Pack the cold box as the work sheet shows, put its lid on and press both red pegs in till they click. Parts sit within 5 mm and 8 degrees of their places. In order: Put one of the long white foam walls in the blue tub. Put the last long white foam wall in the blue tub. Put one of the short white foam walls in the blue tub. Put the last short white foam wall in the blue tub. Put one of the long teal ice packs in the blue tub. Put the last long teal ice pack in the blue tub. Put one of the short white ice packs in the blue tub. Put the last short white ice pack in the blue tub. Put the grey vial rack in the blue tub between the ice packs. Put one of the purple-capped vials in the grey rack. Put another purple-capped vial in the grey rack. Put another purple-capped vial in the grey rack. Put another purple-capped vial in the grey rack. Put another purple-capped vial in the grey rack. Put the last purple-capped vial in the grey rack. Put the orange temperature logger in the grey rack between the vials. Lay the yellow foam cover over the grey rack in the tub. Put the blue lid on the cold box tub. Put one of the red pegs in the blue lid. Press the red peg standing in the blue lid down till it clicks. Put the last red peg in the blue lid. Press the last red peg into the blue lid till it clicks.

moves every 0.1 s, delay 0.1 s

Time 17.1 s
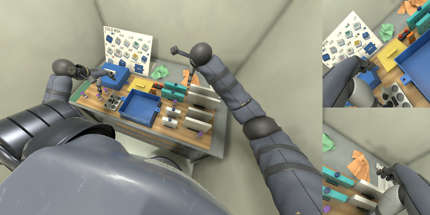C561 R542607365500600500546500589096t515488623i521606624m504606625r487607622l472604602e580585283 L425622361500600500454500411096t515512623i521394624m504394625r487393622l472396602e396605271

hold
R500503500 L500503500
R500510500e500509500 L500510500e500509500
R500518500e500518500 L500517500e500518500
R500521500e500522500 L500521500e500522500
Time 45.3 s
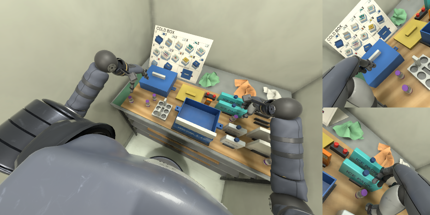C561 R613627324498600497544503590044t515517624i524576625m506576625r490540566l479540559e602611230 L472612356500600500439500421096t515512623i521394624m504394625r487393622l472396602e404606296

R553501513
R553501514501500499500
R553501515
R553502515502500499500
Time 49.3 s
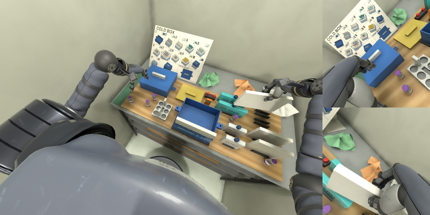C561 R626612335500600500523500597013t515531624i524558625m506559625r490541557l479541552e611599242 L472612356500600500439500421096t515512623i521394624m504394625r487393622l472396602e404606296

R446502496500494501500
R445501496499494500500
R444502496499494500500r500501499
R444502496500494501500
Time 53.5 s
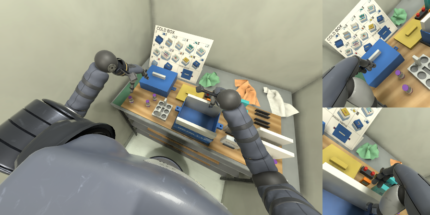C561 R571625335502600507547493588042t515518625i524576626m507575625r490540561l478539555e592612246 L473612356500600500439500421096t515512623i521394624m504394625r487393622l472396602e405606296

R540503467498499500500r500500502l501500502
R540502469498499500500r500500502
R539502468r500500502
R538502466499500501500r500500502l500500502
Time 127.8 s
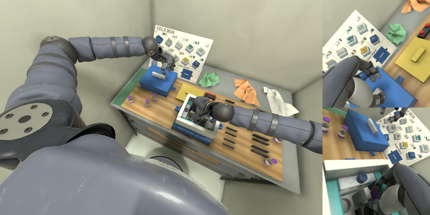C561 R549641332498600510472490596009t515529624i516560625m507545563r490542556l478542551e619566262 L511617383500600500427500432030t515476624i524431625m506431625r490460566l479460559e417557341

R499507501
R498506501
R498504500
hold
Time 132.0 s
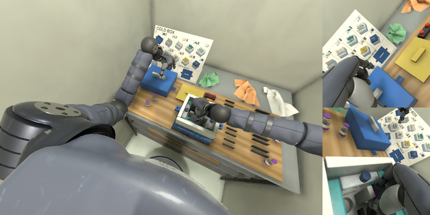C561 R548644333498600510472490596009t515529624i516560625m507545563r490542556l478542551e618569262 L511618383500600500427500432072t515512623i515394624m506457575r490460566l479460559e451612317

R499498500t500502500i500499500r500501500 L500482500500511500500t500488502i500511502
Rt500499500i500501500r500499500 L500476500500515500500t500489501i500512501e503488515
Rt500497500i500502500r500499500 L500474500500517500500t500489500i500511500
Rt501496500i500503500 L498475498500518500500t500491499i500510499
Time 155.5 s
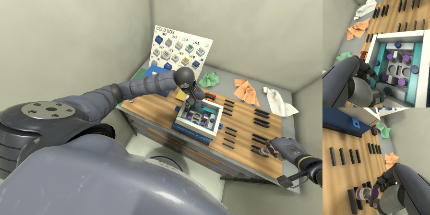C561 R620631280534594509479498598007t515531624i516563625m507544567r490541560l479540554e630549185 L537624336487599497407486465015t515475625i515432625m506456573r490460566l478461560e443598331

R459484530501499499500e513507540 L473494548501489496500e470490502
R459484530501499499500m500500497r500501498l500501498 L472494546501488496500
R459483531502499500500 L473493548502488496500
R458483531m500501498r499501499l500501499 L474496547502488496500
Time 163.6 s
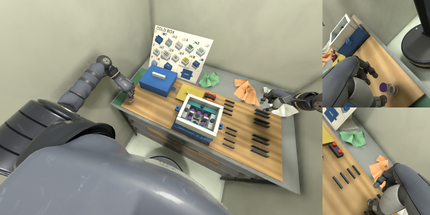C561 R627618325499600500512500599019t515524625i515571626m506543577r490540566l479539559e635548224 L450644362504600506418500557027t515482625i515424625m506456574r490460566l478461560e401600304

Rt501469498i506528498m498549544
Rt500477496i505519497m500557527
Ri506512497m502536508
Rm502519500
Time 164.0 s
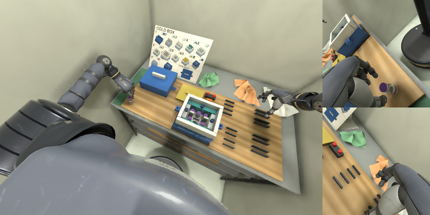C561 R627618325499600500512500599093t515491624i521602625m504595626r490540566l479539559e635548224 L450644362504600506418500557027t515482625i515424625m506456574r490460566l478461560e402600304

Rt500498500
L500501500t500494500i500504500
L500508500t500493500i500505500
L500514500t500493500i500505500
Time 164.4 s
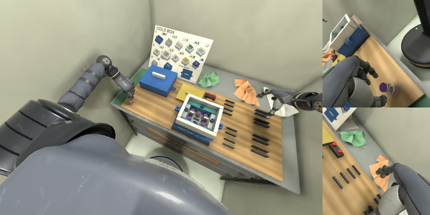C561 R627618325499600500512500599096t515488623i524606624m506606625r490540566l479539559e635548224 L450645362504600506418500557026t515481625i515425625m506456574r490460566l478461560e402600304

L500513500t500494500i500505500
L500509501t500495500i500505500
Lt500495500i500505500
L500501500t500495500i500505500
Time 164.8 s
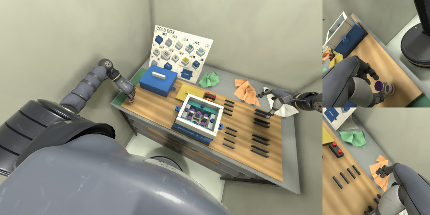C561 R627618325499600500512500599096t515488623i524606624m506607625r490540566l479539559e635548224 L450650362504600505418500557013t515472625i516432626m506456574r490460566l478461560e403601304

Lt500495500i500505500
Lt500494500i500506500
Lt500496499i500504499
Lt501490497i501509497m500500498r500499498l500500498
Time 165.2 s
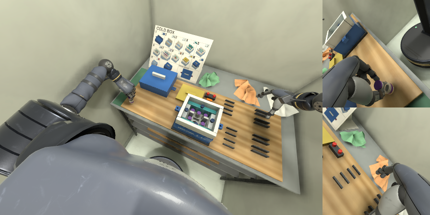C561 R627618325499600500512500599096t515488623i524606624m506607625r490540566l479539559e635548224 L450650362504600506418500557008t515469625i515436626m506456574r490460566l478461560e403601304

Lt501485495i502514495m500500497r500500497l501500497
L500491500500499500500m500500497r500500497
L501477499500497500500t501484495i502515495m500500497r500500497l501499497
L508465496500495501500t502484495m500500497r500500497
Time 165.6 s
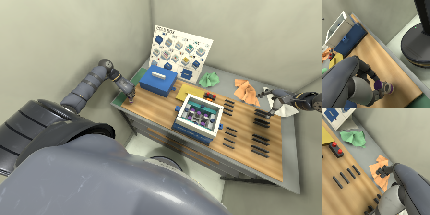C561 R627618325499600500512500599096t515488623i524606624m506607625r490540566l479539559e635548224 L450647362504600506417500556007t515468625i515437625m506456571r490460563l479461557e402600303

L519458492500494501500m500500497r500500497l500500498
L529461488499492500500m500500497r500500497l500500498
L536469484499492500500
L541478481499492501500m500500497r500499497l500499498
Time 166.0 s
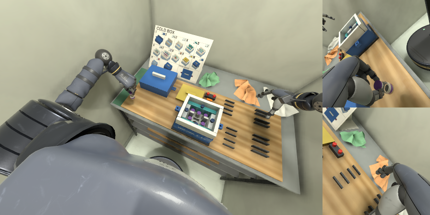C561 R627618325499600500512500599096t515488623i524606624m506607625r490540566l479539559e635548224 L458632359502600506412499548007t515468625i515437625m506456568r490460560l479460554e401599304

L545485479499493500500
L547490479499493500500m500500497l500499498e520514504
L548490480500493500500e523515506
L547490480500493500500m500499498r499499499l500499499e525513508
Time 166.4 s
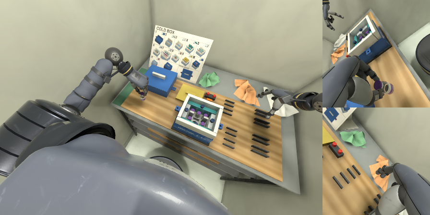C561 R627618325499600500512500599096t515488623i524606624m506607625r490540566l479539559e635548224 L477625350501600505407499538007t515468625i515437625m507456565r490459557l478459552e407603305

L546489480499493500500e527512509
L546488480499494500500e530511511
L546488481500494500500r500498499e534511511
L547489481500493500500e537511510
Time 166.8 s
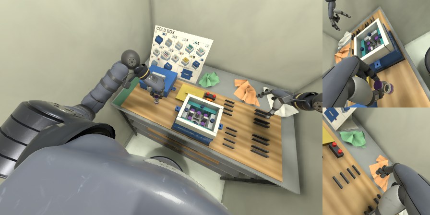C561 R627618325499600500512500599096t515488623i524606624m506607625r490540566l479539559e635548224 L497620341499600504404498528007t515468625i515437625m507455563r490458556l478458551e419608310

L546490480499493500500e539510509
L547490480499493500500e542509508
L548490480500493500500e545506506
L548490479500494500500e547504505
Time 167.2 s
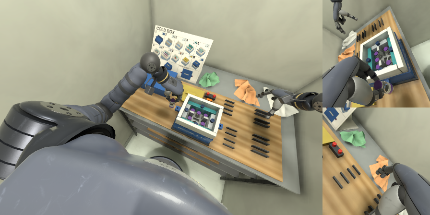C561 R627618325499600500512500599096t515488623i524606624m506607625r490540566l479539559e635548224 L518616332498600503402497518007t515468625i515437625m507455563r490457556l478458551e437612314

L548490479500494499500e547502503
L547495479500492500500
L546502480499491500500e535497501
L535510484499493499500e517495505
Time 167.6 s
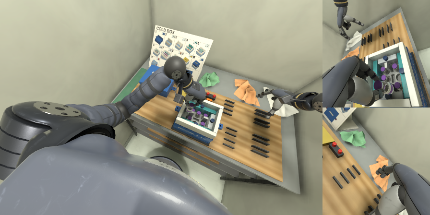C561 R627618325499600500512500599096t515488623i524606624m506607625r490540566l479539559e635548224 L542612321497600502400497506007t515468625i515437625m507455563r490457556l478458551e461613316

L520518491500494499500e500496505
L508517496500496500500e494498503
L501508499
hold
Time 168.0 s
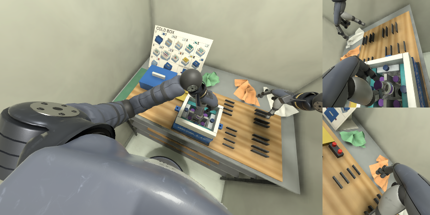C561 R627618325499600500512500599096t515488623i524606624m506607625r490540566l479539559e635548224 L550618317496600502400496498007t515468625i515437625m507455563r490457556l478458551e461612317

L500500500500500499500
L500500500
hold
hold
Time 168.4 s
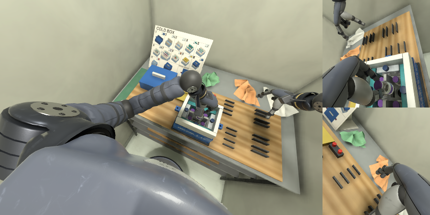C561 R627618325499600500512500599096t515488623i524606624m506607625r490540566l479539559e635548224 L550619318497600502400497498007t515468625i515437625m507455563r490457556l478458551e460612317

L500510501499500499500
L500521501
L500530500
L500533500500500499500
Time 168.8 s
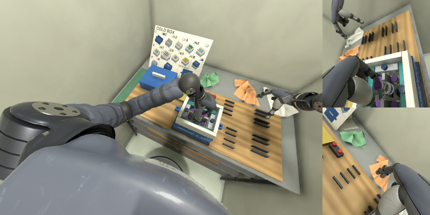C561 R627618325499600500512500599096t515488623i524606624m506607625r490540566l479539559e635548224 L550623318498600501400498498007t515468625i515437625m507455563r490457556l478458551e458613315

L500531500
L500526500
L500518499
L500511500
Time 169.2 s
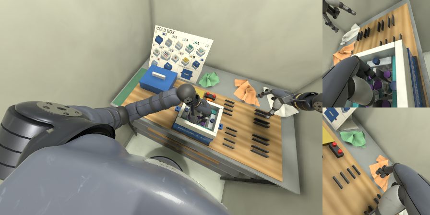C561 R627618325499600500512500599096t515488623i524606624m506607625r490540566l479539559e635548224 L550637318499600500400499498007t515468625i515437625m507455563r490457556l478458551e454616311

L500507501
L500504501
L500503501
L500504501
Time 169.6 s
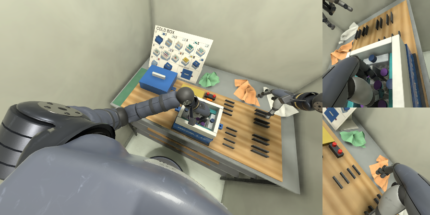C561 R627618325499600500512500599096t515488623i524606624m506607625r490540566l479539559e635548224 L550640318499600501400499498007t515468625i515437625m507455563r490457556l478458551e453617310

L499505500
L499507499
L500507498
L500506498
